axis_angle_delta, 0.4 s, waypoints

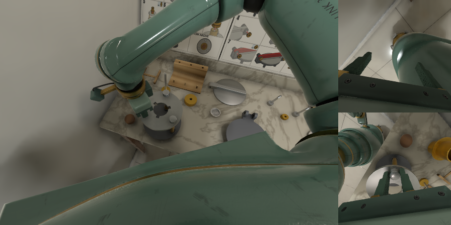R 340 21 965, 1 -1 -100, 96 27 0, 26. L 118 235 468, 0 0 -100, 0 -100 0, 110. Base. Head -15 64. Camera 127 -16 1351, 42 -11 -90, -26 -97 0

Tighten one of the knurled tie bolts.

right position: 0.0 0.0 0.1; rotation: 0.00 0.01 -1.00 2.2; gripper: 2.0
base: 0.0 0.0 0.0
head: 0.0 -0.1
